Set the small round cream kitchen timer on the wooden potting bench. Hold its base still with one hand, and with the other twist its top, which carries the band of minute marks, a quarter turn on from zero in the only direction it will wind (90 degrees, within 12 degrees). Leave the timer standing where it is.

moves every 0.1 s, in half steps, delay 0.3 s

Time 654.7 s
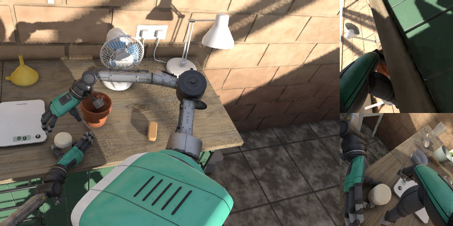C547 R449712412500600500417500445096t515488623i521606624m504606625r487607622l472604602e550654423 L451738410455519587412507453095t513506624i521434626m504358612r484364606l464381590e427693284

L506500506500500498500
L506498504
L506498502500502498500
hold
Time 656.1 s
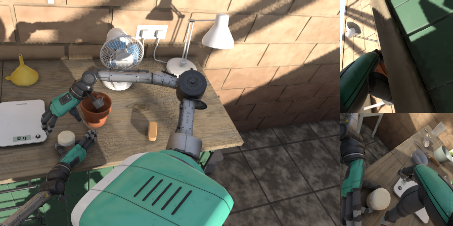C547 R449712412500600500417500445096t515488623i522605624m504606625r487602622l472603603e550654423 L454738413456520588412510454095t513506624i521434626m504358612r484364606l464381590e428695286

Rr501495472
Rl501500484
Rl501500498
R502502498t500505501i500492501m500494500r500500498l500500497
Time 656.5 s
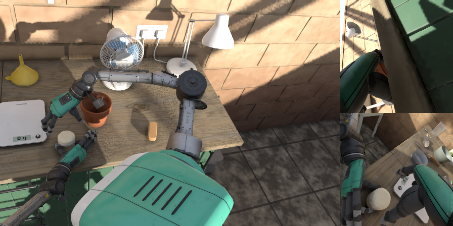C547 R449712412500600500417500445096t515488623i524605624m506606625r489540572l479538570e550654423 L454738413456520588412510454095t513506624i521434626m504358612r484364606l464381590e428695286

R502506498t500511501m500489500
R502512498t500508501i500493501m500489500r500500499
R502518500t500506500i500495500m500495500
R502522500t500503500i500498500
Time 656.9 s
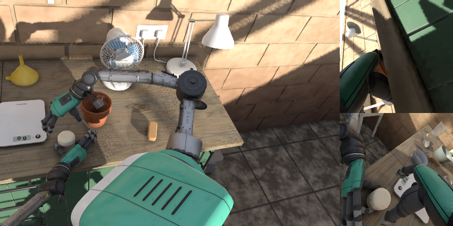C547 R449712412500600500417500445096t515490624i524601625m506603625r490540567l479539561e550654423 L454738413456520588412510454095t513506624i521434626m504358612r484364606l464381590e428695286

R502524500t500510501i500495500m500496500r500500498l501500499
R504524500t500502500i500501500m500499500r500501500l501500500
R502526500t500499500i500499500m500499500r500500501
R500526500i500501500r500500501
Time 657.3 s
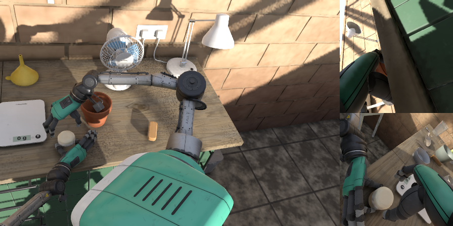C547 R449716412500600500417500445081t515499624i524595626m506595625r490540566l478539559e550655423 L454738413456520588412510454095t513506624i521434626m504358612r484364606l464381590e428695286

R500526500
R500526500
R502526498
R502526498e496502502
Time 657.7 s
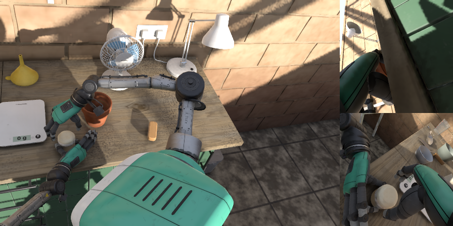C547 R450722412500600500417500445079t515500624i524594626m506594625r490540566l479539559e550656424 L454738413456520588412510454095t513506624i521434626m504358612r484364606l464381590e428695286

R504526498e496498500
R502520500e498504502
R502514500e500506502 L500500500
R502508502
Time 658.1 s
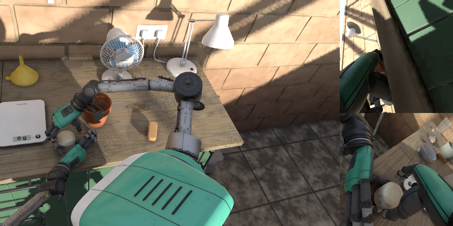C547 R450728412500600500417500445079t515500624i524594626m506594625r490540566l479539559e549658424 L454738413456520588412510454095t513506624i521434626m504358612r484364606l464381590e428695286

hold
hold
R500498498
hold
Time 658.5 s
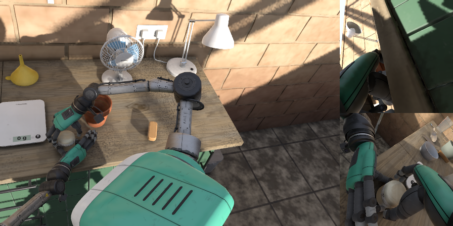C547 R450731412500600500417500445079t515500624i524594626m506594625r490540566l479539559e549658425 L454738413456520588412510454095t513506624i521434626m504358612r484364606l464381590e428695286

hold
Rt500502500i500498500m500497500
R500498502t500508500i500493500m500492500
Rt500512500i500489500m500488500
Rt500511500i500489500m500488500
Rt500501500i500499500m501500500
Rt500508500i500498500m500496499r500500499l500500499
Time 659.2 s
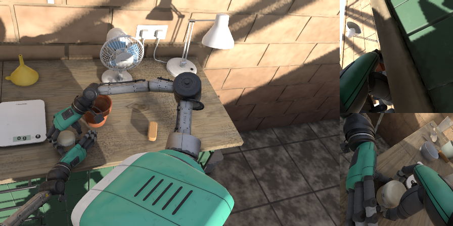C547 R450730412500600500417500445074t515502625i524592626m506591625r490540566l479539559e549658425 L454738413456520588412510454095t513506624i521434626m504358612r484364606l464381590e428695286

Rt501522497i499492499m500490497r500500497l500500498
Rt502535493i499483498m499482496l501500497
Rr500500497
Rt502534492i498482498m500480496r500500497l501501497
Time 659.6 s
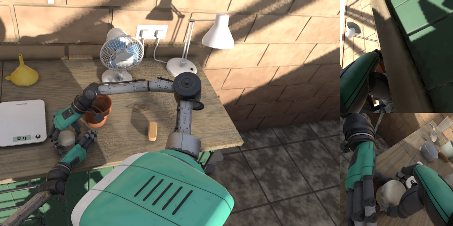C547 R450730412500600500417500445059t515510625i524584626m506584625r490540566l479539559e549658425 L454738413456520588412510454095t513506624i521434626m504358612r484364606l464381590e428695286

R500498500t502532493i498483498m500482496r500500497
Rt502530493i498485498m500483496r500500497l500500498
Rt502528494i499487498m500485497r500500497l500500498
Rt501525495i499488498m500486497l500500498
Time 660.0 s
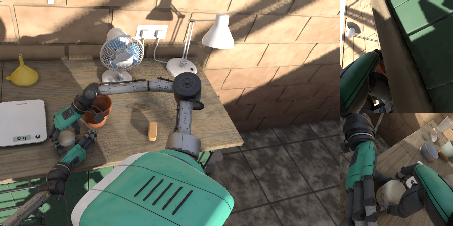C547 R450730412500600500417500445054t515513625i524582625m506582625r490540562l479539556e549658425 L454738413456520588412510454095t513506624i521434626m504358612r484364606l464381590e428695286

Rt501523496i499489499m500487498r500501498l500501498
Rt501521497i499490499m500488498r500501498
Rt501520497i499491499l500501499
Rt501519497m501489498r499501499l500501499
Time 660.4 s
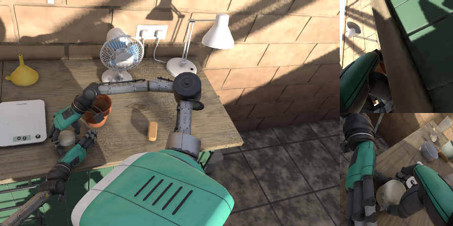C547 R450730412500600500417500445054t515512624i524582625m506582625r490540559l479540553e549658425 L454738413456520588412510454095t513506624i521434626m504358612r484364606l464381590e428695286

hold
Rt501520497m500488498r500501499l500501499
Rt501522497i499490499r500502499
hold
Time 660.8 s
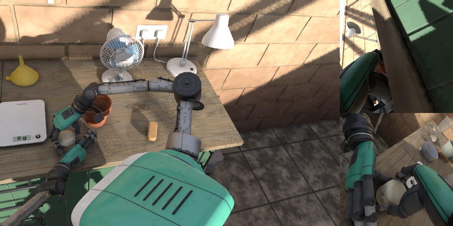C547 R450730412500600500417500445055t515512624i524582625m506582625r490541557l478541552e549658425 L454738413456520588412510454095t513506624i521434626m504358612r484364606l464381590e428695286

hold
hold
Rt501523496i499489499m500487497
hold
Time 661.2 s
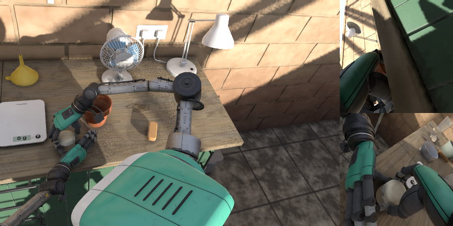C547 R450730412500600500417500445055t515512624i524582625m506582625r490543556l478542551e549658425 L454738413456520588412510454095t513506624i521434626m504358612r484364606l464381590e428695286

hold
R500498500500504500500
R500496500500510500500
R500496500500516500500
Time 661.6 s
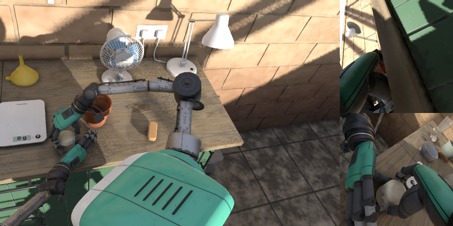C547 R450730412500600500417500445055t515512624i524582625m506582625r490543556l478542551e549658425 L454738413456520588412510454095t513506624i521434626m504358612r484364606l464381590e428695286

R500496500500520500500
R502498500500522500500
R502498500500524500500
R500498498500524500500
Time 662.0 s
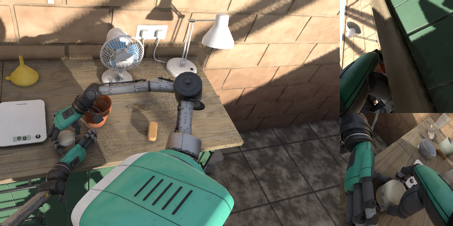C547 R450730412500600500413500450055t515512624i524582625m506582625r490543556l478542551e550657424 L454738413456520588412510454095t513506624i521434626m504358612r484364606l464381590e428695286

R500498498500524500500
R500498498502524500500
R498498500502522500500e488458480
R498498500500518500500
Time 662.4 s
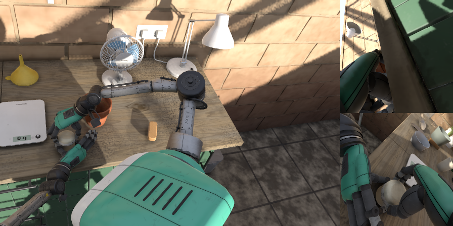C547 R450730412500600499406500465055t515512624i524582625m506582625r490543556l478542551e551654423 L454738413456520588412510454095t513506624i521434626m504358612r484364606l464381590e428695286

R500498500500514500500
hold
hold
hold
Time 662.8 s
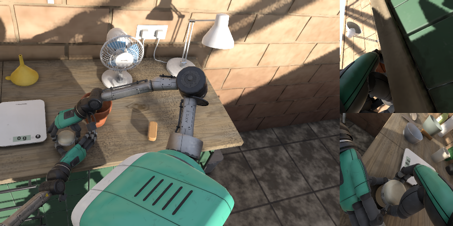C547 R450730412500600500402500480055t515512624i524582625m506582625r490543556l478542551e549647419 L454738413456520588412510454095t513506624i521434626m504358612r484364606l464381590e428695286

R500498498500502500500
R500498498500506500500
R500498498500512500500
R500498498500516500500
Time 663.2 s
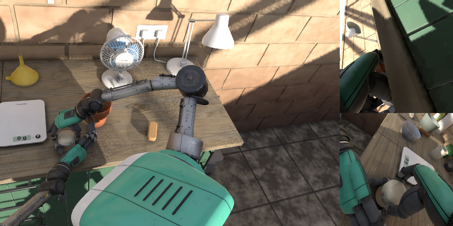C547 R450730412500600500401500483055t515512624i524582625m506582625r490543556l478542551e549645418 L454738413456520588412510454095t513506624i521434626m504358612r484364606l464381590e428695286

R500498498500520500500
R500498498500524500500e472452464 Li500502500
R500498498500528500500e466448456 Li500503499
R500498498500528500500e460446448 Li500504499
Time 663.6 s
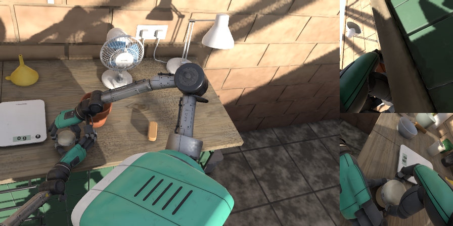C547 R450730412500600500400500492055t515512624i524582625m506582625r490543556l478542551e547640416 L454738413456520588412510454095t513506624i521434626m504358612r484364606l464381590e428695286

R500498496500528500500e464456452 Li500507498
R500498496500528498500e480476474 Li500509498
R500498498500528498500e494492492 Li500512497
R500498500500530500500e504504506
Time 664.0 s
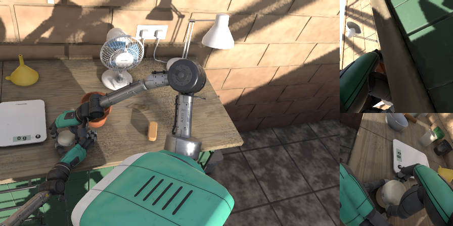C547 R450730412500600499401500512055t514512624i524581625m506582625r490543556l478542551e540630407 L454738413456520588412510454095t513506624i521433626m504358612r484364606l464381590e428695286

R500498500500530500500e510516518
R498498500500530500500e514524526
R498496500502528500500e512526526
R500498500502528500500t503522497i498490499m501488498e508526524
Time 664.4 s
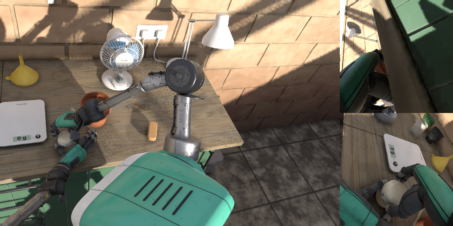C547 R450730412500600499405501532055t514512624i524581625m506582625r490543556l478542551e538628404 L454738413456520588412510454095t513506624i522435626m504358612r484364606l464381590e428695286

R500498500500528500500e504524522
R500498500500528500500e500524522
R500498500500528500500e496522520
R500500500500528500500e492522518
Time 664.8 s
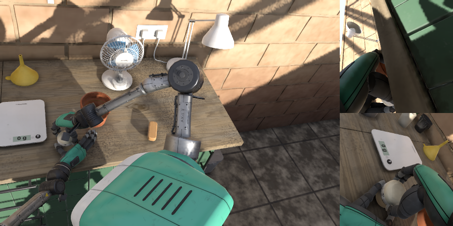C547 R450730412500600500414500550055t515512624i524581625m506582625r490543556l478542551e540633409 L454738413456520588412510454095t513507624i522435626m504358612r484364606l464381590e428695286

R500500498500530500500e488522516
R498498498500528500500e486522514
R498498498500526500500e486520512
R500498500500526500500e486520512
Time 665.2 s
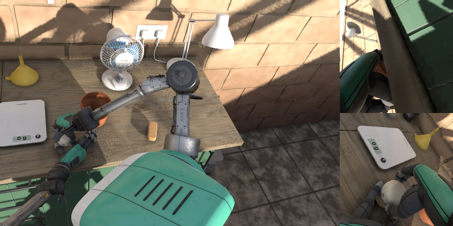C547 R450730412500600500425500567055t515512624i524581625m507582625r490543556l478542551e540638414 L454738413456520588412510454096t513507624i522435625m504358612r484364606l464381590e428695286

R500498500500522500500e486516508
R500498500500518500500e486510504
R500498500500514500500
R500496500500510500500
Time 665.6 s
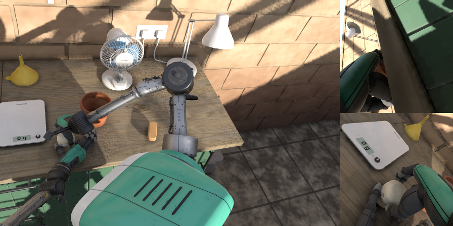C547 R450730412500600500440500580055t515512624i524581625m507582625r490543556l478542551e537642416 L454738413456520588412510454096t513507624i522435625m504358612r484364606l464381590e428695286

R500498500
hold
hold
Rt501512499i499495500m500494499
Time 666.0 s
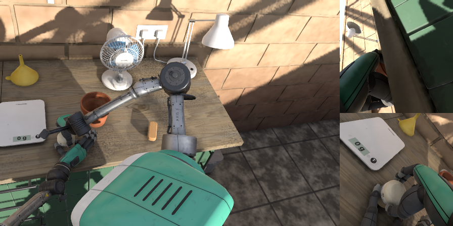C547 R450730412500600499447500585055t515512624i524581625m507582625r490543556l478542551e535643417 L454738413456520588412510454096t513507624i522435625m504358612r484364606l464381590e428695286

Rt500501500i500500501m500499500
Rt500499500i500501500m500501500
Rt500499500i500502500m500502500
Rt500499500i500502499m500502500
Rt500498500i500503500m500503500
Rt501492500i500508500m500508500r500499504l500499503
Rt501488500i500512500m500512500
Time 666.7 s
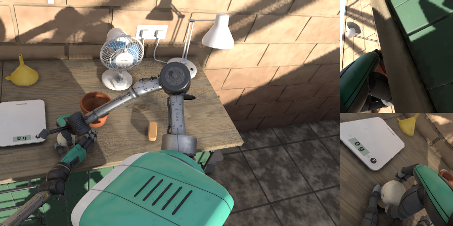C547 R449730412500600499447500585060t514509624i524584625m506584626r490543556l478542551e535643417 L454738413456520588412510454096t513507624i522435625m504358612r484364606l464381590e428695286

Rt500491500r500498507l501498506
Ri500505500l500499503
Rr500501503l500500503
Rr500500502l500500502
Rr500500502
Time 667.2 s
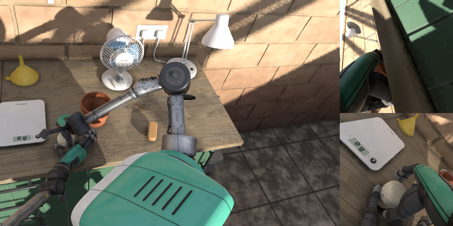C547 R449730412500600499447500585082t515498624i524595625m506595626r490542560l478540554e535643417 L454738413456520588412510454096t513507624i522435625m504358612r484364606l464381590e428695286

hold
Rl501500501
Rr500499501
R500496500
R500488500l500499501
R500478500
R502466500
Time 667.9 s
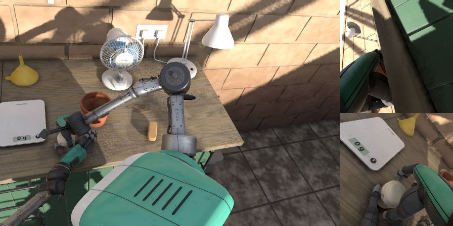C547 R449730412500600499447500585084t515497624i524596626m506596626r490541565l479540559e535643417 L454738413456520588412510454096t513507624i522435625m504358612r484364606l464381590e428695286

R502456500
R504448498
R506446498500498500500
R508446500500494500500
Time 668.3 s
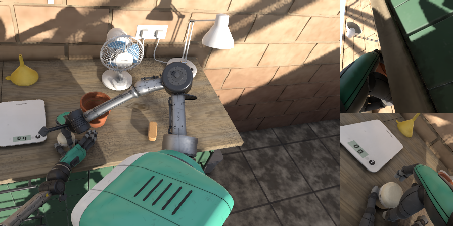C547 R450726412500600499447500585084t515497624i524596626m506596626r490540566l478539560e537642416 L454738413456520588412510454096t513507624i522435625m504358612r484364606l464381590e428695286

R510448502500490498500
R510450502500490498500
R510454504500490500500
R512454506500490500500
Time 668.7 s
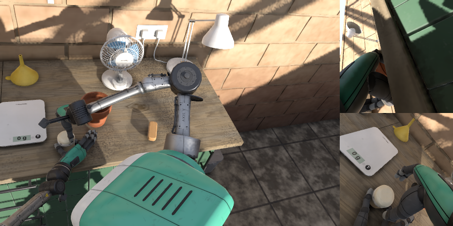C547 R451715412499600499446500584084t515497624i524596626m506596626r490540566l478539560e542640416 L454738413456520588412510454096t513507624i522435626m504358612r484364606l464381590e428695286

R514454506500490500500
R514454506500490500500
R516458508500490500500
R518460508500490500500
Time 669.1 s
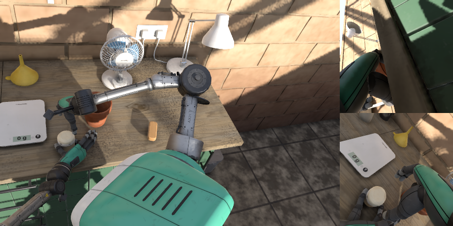C547 R453706413500600499440501580084t515497624i524596626m506596626r490540566l478539560e549641416 L454738413456520588412510454096t513507624i522435625m504358612r484364606l464381590e428695286

R520460508500490500500
R520460508500490500500
R520464508500490500500
R520470508502490500500
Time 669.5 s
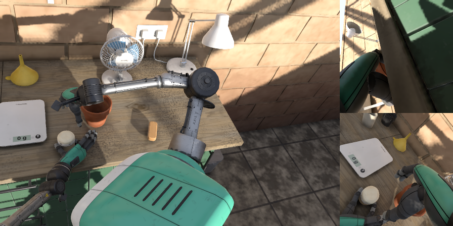C547 R456697414500600499434500575084t515497624i524596626m506596626r490540566l478539560e556644416 L454738413456520588412510454096t513507624i522435625m504358612r484364606l464381590e428695286

R518478508500490498500
R514484504500490498500
R508490502
R504496500500496500500
